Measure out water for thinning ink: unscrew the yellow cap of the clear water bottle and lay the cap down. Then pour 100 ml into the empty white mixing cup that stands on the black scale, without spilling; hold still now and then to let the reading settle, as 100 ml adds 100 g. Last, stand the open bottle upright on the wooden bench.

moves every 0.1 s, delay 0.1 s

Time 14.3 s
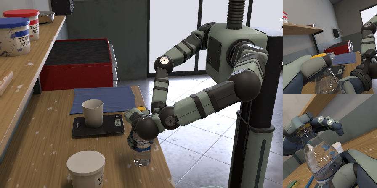C524 R501644477515506401401497485043t512509604i514565604m503564605r489566602e525611586 L500630486520572567568539438000t544433569i518420606m503421605r490421602e572580449

L497500502499483500500
L496500502499481501500i500502499
L496500501499480501500i500503499
L496499500499479501500i500503499
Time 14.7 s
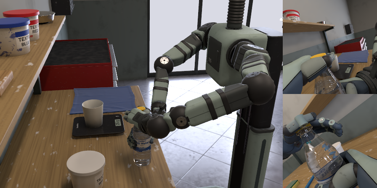C524 R501644477516506401401497484042t512509604i514564604m503564605r489566602e525611586 L499630486504571570581539455000t544433568i518422605m503421605r490421602e581581446

L496499499499479501500
L496499499499479501500i501499500
R502504500501503502500 L496499498498477500500i501497501
R502504500501504502500 L497498497498474500500
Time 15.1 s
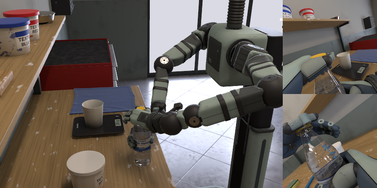C524 R501644477517506402401497483042t512509604i514564604m503564605r489566602e525611586 L497630485488571569589539476000t545433568i518423605m503421605r490421602e591582444

R502504500501505501500 L498498497499470500500
R503504501500505501500 L499498496499466501500
R503504501500505501500 L500497496498463501500
R503504502500504501500 L500497495498462500500
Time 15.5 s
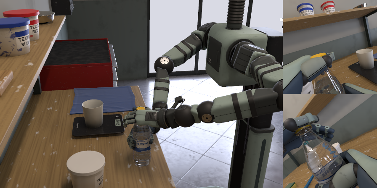C524 R501645476511506401401497489042t512509604i514564604m503564605r489566602e526611586 L496630483458572556590539519000t545432568i518421606m503421605r490421602e602585443

R503504502501504501500 L499497496499462500500
R502504502501504501500 L499497495499462500500
R503504503500504501500 L501497496499464500500
R503504503500504501500 L502497496498468499500e463499502
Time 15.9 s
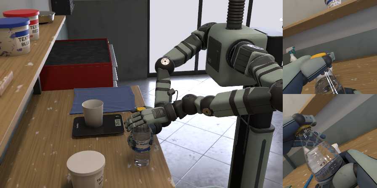C524 R501645476506507400400497494042t511509604i515564604m503564605r489566603e526611585 L495630480437572531572538558000t545432569i518421606m503421605r489421602e600585443

R502504503500504501500 L502497496498470499500i499501500e462507505
R502503503501504501500t498548485i502467489m501482494r501489498 L503496496498468500500i498502500e457513509
R503504503501504501500 L504497497499465500500i498503499e449515513
R502503504500504502500 L506498498499468499500e453514517
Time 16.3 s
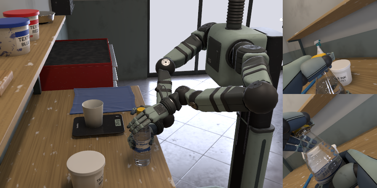C524 R501645476500507400400497500042t512509604i517564604m503564605r489566602e527612584 L495630477430571495533539586000t546432569i517422605m503421605r489421602e584587445

Ri499469490 L506499500500474498500i500500499
R502502503500502502500 L504499500499484497500i501498500
hold
L502499499
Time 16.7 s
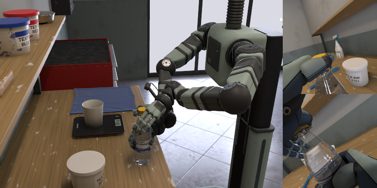C524 R501645476497507400400497503042t512509604i516564604m503564605r489566602e528613583 L496630477435571474506538592000t544433569i517422605m503421605r489421602e568591451

Ri500468489
Lt477490489
Rt498548485i498469490 Lt507505508
Ri493473492 Lt522534518
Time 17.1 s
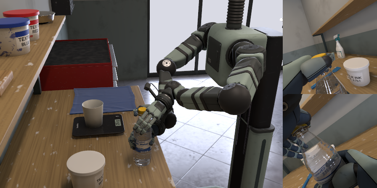C524 R501645476497507400400498503042t513508604i525563604m504563605r490566602e528613583 L497630476435571474505538592000t545433570i517422605m503421605r489421602e568591451

Lt521538514
Lt518542506
Ri495470491 L500500501500500499500t520534490
Lt519520486
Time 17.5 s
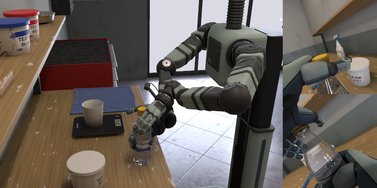C524 R501645477497506400400498503042t512509604i521564604m503563605r489566603e528613583 L497630476436572474506539592040t570474584i517422605m503421605r489421602e568591451

Lt514509487
Rt500548485i499468490 Lt507501492
Lt503499496
Lt502499498
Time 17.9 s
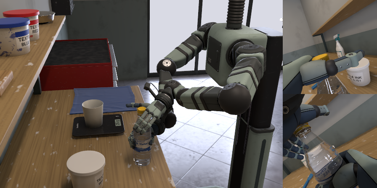C524 R501644476497506400400496503042t510509604i515564604m502563605r488566603e528613583 L497630476436572474506539592054t587487570i517422605m503421605r489421602e568591451

Lt501500499
hold
hold
hold
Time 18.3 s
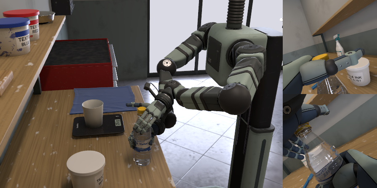C524 R501644476497506400400496503042t510509604i515564604m502563605r488565603e528613583 L497630476436572474506539592053t588487569i517422605m503421605r489421602e568591451

L500500500
L500500499
hold
hold
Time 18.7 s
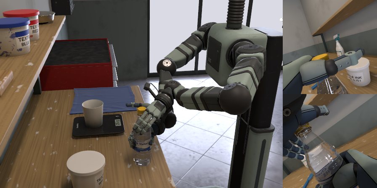C524 R501644476496506400400496503042t510509604i515564604m502563605r488565603e528613583 L497630476436572474506539592053t588487569i517422605m503421605r489421602e568591451

L500500501
hold
R501504501501499500500 L501497501
R501504501501496500500 L501489500
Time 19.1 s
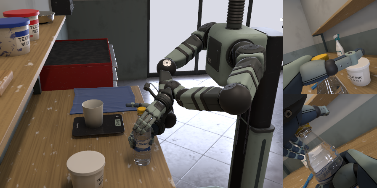C524 R501644476497507400400496503042t510509604i515564604m502563605r488565603e528613583 L497630476436572474506539592053t588487569i517422605m503421605r489421602e568591451

R501504502500493500500 L502479501501503498500
R501504502500488500500 L504471503502509492500
R501504501501486500500t502548485i502467489m501483494r501489497 L506470504502515487500
R502504501501486500500 L506477503501519485500
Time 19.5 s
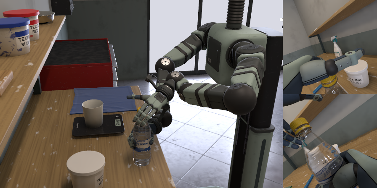C524 R501644476509506401401495491042t510509604i515564604m502563605r488565603e527612585 L498621477440578481516535592053t588487569i517422605m503421605r489421602e571591449

R502504502501486500500 L505484502501520483500
R501503502501488500500i499469490 L504488502500519484500e497513502
R500503503501491500500 L503492503500514489500e496511504
R501503503501494501500 L502495503499509493500e496507504
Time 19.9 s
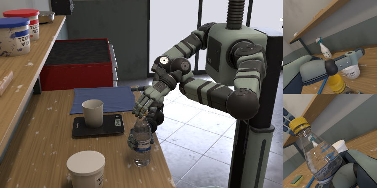C524 R502645476524507403403496475042t511509604i517564604m502563605r489565602e525610586 L500615478454589496545527585053t588487569i517422605m503421605r489421602e574594449

R501504503501496501500 L499494506498507495500e496517504
R501504503501497500500 L499495505498506496500e499533509
R501504503501496499500t502548485i502468489 L500497501499504496500e502542512
R501504502501496499500 L501497499500503497500e502541514
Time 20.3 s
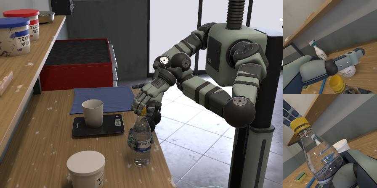C524 R502645476531507405405495469042t511509604i515564604m502563605r488565602e525610586 L500613479463593501558523578053t588487569i517422605m503421605r489421602e573602451

R501504502501496500500 L502497498500502498500e502537516
R501504502501496500500 L502498498e502524511
R501504502501496500500
R501504502501497499500
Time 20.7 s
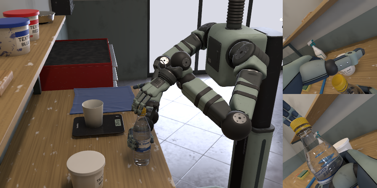C524 R502645477536507407407495464042t511509604i515564604m502563605r488565602e525610586 L501613478466594502560521577053t588487569i517422605m503421605r489421602e574616457

R501504502501497499500
R501504502501496500500
hold
R502504502
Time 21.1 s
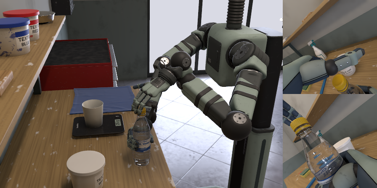C524 R502645477540507409409495460042t511509604i515564604m502563605r488565602e525611586 L501613478465594502560521577053t588487569i517422605m503421605r489421602e574616457

hold
hold
L495497502495501500500e496494499
L487495504488501501500e491486497
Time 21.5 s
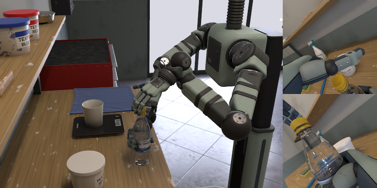C524 R502645477540507409409495459042t511509604i515564604m502563605r488565602e525611586 L500613478465594501560521577053t588487569i517422605m503421605r489421602e574616457

L475492506479502503500e485476496
R502504502501500499500 L466490508471503505500
L461488508467505507500
L461488509467507508500
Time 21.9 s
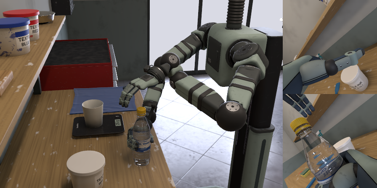C524 R502645477540507409409495460042t511509604i515564604m502563605r488565602e525611586 L489609479461587471561548563053t588487569i517422605m503421605r489421602e568607455

L469490507473509507500
L478493506481509506500
L483496505486509505500
L484496504487509505500
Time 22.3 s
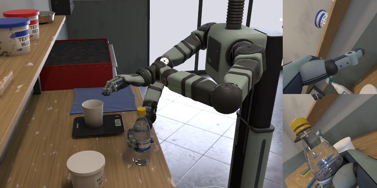C524 R502645477540507409409495460042t511509604i515564604m502563605r488565602e525611586 L476605480450568447561571534053t588487569i517422605m503421605r489421602e563592454

L486496503488510505500
L493496501493511503500
L498497501497511500500
L501500501498511499500
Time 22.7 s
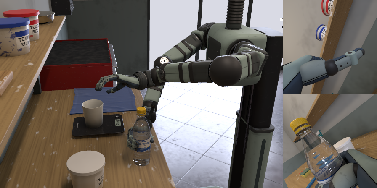C524 R502645477540506409409495459042t511509604i515564604m502563605r488565602e525611586 L470602481438557447560578514053t588487569i517422605m503421605r489421602e561571455

L500500501498511499500
L500499499498511499500e498442532
L501499497498510498500e496449539
L505498494500513496500e500455540
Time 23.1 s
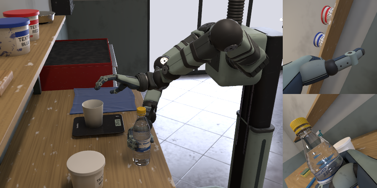C524 R502645477540506409409495459042t511509604i515564604m502563605r488565602e525611586 L470602482430557456562578501053t588487569i517422605m503421605r489421602e561548465

L509498494502517493500e507468527
L513498494504520491500e513481509
L516498495505524488500e519487499
L519499497505529483500
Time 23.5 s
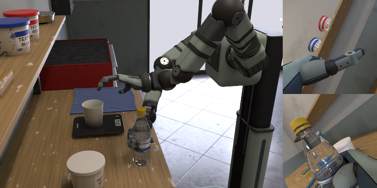C524 R502645477540507409409495459042t511509604i515564604m502563605r488565602e525611586 L473601480428565477569571487053t588487569i517422605m503421605r489421602e564533476

L522500498503532480500
L523501498501533479500
L522502498499533479500
L521502499496533479500
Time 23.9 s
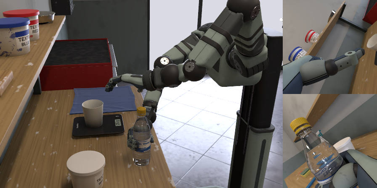C524 R502645477540507409409495460042t511509604i515564604m502563605r488565602e525611586 L481602480442581505573555460053t588487568i517422605m503421605r489421602e573529474

L520503500493534480500
L519502501491534482500
L519503501490534484500
L518503501488535486500
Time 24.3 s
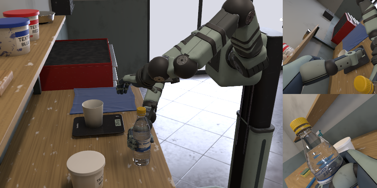C524 R502645477540507409409495459042t511509604i515564604m502563605r488565602e525611586 L491603480474595518557530423053t588487568i517422605m503421605r489421602e569533472

L517503502487534489500
L516502503487533492500
L513501503490527495500
L509500502493519497500
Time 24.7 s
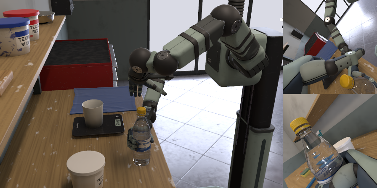C524 R502645477540507409409495459042t511509604i515564604m502563605r488565602e525610586 L499605480497600505510505401053t588487568i517422605m503421605r489421602e561539472

L506500501496510498500
hold
L502500501500501500500
hold
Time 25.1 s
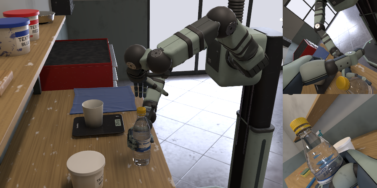C524 R502645477540507409409495459042t511509604i515564604m502563605r488565602e525610586 L501605480500600500498500400053t588487568i517422605m503421605r489421602e558540473

Lt499501502i500501501
Lt479509521m500501500r500501500
Lt454513532i500501500
Lt431509530r500501500
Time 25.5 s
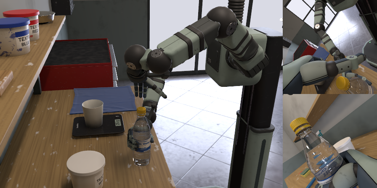C524 R502645477540507409409495459042t511509604i515564604m502563605r488565602e525610586 L501605480500600500497500400059t577493581i517422606m503422605r489421602e558540473

Lt447496517i500504500m500502500
Ri502468490m501484495 Lt467503504i500499500m500501500
Lt488501500i500499500m500499500
Lt496502500i500503500m500502500r500501500
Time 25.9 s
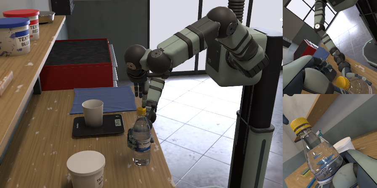C524 R502644477540506409409495460042t511509604i514564604m502563605r488565602e525610586 L501605480500600500497500400063t515498605i517424605m503423605r490421602e558540473

L500501502t499493501i500508500m500504500r500505500
L500504502t500499500i500503500r500503500
L500507502t500499499i500503500m500505500r500505500
L501511502i500505500m500505500r500505500
